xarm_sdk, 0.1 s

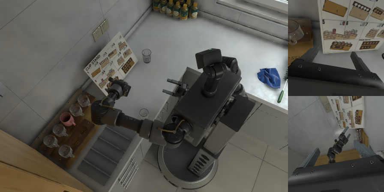R 342 -84 195, 90 39 20, 12 21 -97, 110. L 658 123 163, 75 -14 -65, -18 -98 0, 100. Base. Camera -80 587 1468, 34 -35 -87, -78 -63 -5
right.set_servo_cartesian([342.3, -84.4, 195.4, -78.5, 8.2, -65.2])
right.set_gripper_position(850)
left.set_servo_cartesian([657.8, 123.2, 162.9, 179.7, -49.4, -10.0])
left.set_gripper_position(773)
base.move(0.0, 0.0, 0.0)

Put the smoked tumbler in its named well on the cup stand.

right.set_servo_cartesian([342.4, -84.4, 195.4, -78.5, 8.3, -65.2])
left.set_servo_cartesian([657.7, 123.5, 162.8, 179.6, -49.4, -9.9])
base.move(0.0, 0.0, -0.1)
